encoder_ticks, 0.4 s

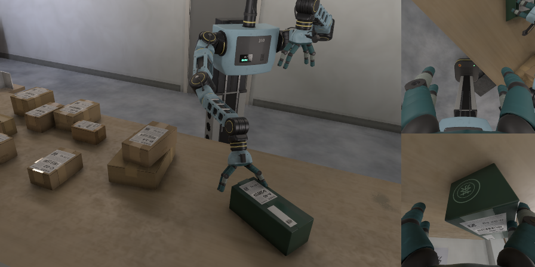R joints 57 28 -49 42 -134 55 112, 700 -353 93, 49 -7 -87, 22 98 4, 112, tips 19 -79 123, 19 84 120, -19 80 123, -19 -79 123. L joints 111 2 -76 61 -78 112 -26, 470 -18 460, 0 0 -100, 0 -100 0, 112, tips 19 66 131, 19 -66 131, -19 -66 131, -19 66 131. Torso joints 730. Camera 1486 -890 798, -80 37 -47, 39 92 5
2698,2368,1490,2528,518,2668,3322,112,19,-79,123,19,84,120,-19,80,123,-19,-79,123,3308,2071,1184,2744,1162,3326,1754,112,19,66,131,19,-66,131,-19,-66,131,-19,66,131,730

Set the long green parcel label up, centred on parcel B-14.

2704,2404,1483,2603,513,2711,3312,112,19,-79,123,19,59,131,-19,74,125,-19,-80,123,3309,2073,1185,2747,1163,3328,1757,112,19,66,131,19,-66,131,-19,-66,131,-19,66,131,729
